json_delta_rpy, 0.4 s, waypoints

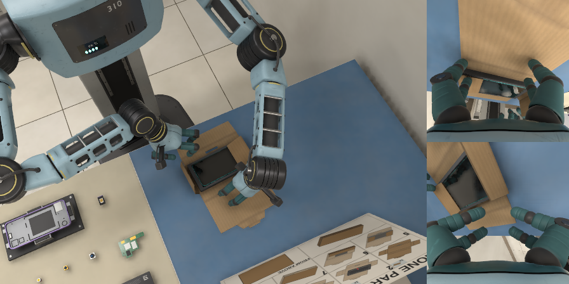R 353 36 836, 21 34 -92, -48 -78 -40, 34, tips 19 -25 109, 19 25 110, -19 25 110, -19 -25 109. L 507 119 827, -31 -6 -95, 26 -97 -2, 98, tips 19 57 131, 19 -57 131, -19 -57 131, -19 58 131. Base. Camera 781 -98 1868, -36 19 -91, 53 85 -3

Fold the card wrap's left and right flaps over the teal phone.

{"right": {"position": {"x": 23.7, "y": -15.7, "z": 4.0}, "rotation": {"roll": 1.5, "pitch": -2.2, "yaw": 25.8}, "thumb": {"thumb_x": 0.0, "thumb_y": -0.1, "thumb_z": 0.3}, "index": {"index_x": 0.0, "index_y": -0.6, "index_z": 0.0}, "middle": {"middle_x": 0.0, "middle_y": 0.3, "middle_z": 0.0}, "ring": {"ring_x": 0.0, "ring_y": 0.0, "ring_z": 0.3}}, "left": {"position": {"x": 0.3, "y": -0.1, "z": -3.7}, "rotation": {"roll": -1.5, "pitch": -0.5, "yaw": -0.2}, "thumb": {"thumb_x": 0.0, "thumb_y": -0.4, "thumb_z": 0.2}, "index": {"index_x": 0.0, "index_y": -0.3, "index_z": 0.1}, "middle": {"middle_x": 0.0, "middle_y": 9.8, "middle_z": 2.0}, "ring": {"ring_x": 0.0, "ring_y": -0.4, "ring_z": -0.6}}, "base": {"forward": 0.1, "left": 0.1, "turn_left": 0.0}}
